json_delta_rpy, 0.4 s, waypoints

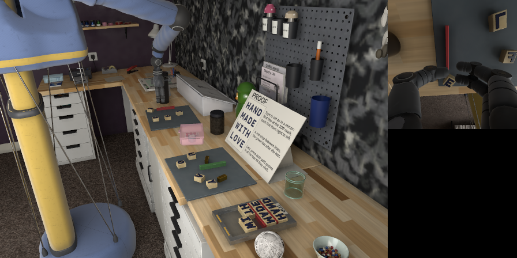R 617 216 814, -1 0 -100, -29 -96 0, 13, tips 0 -18 158, 15 17 160, -15 17 160. Base. Camera -35 -1573 1460, 41 82 -41, 89 -46 -4

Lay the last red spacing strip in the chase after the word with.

{"arm": {"position": {"x": 2.0, "y": 14.3, "z": -21.9}, "rotation": {"roll": 0.1, "pitch": -0.2, "yaw": 2.4}, "thumb": {"thumb_x": 0.0, "thumb_y": 0.0, "thumb_z": -0.9}, "index": {"index_x": 0.0, "index_y": 0.4, "index_z": -0.7}, "middle": {"middle_x": 0.0, "middle_y": -0.1, "middle_z": -0.6}}, "base": {"forward": 0.1, "left": 0.1, "turn_left": 0.0}}
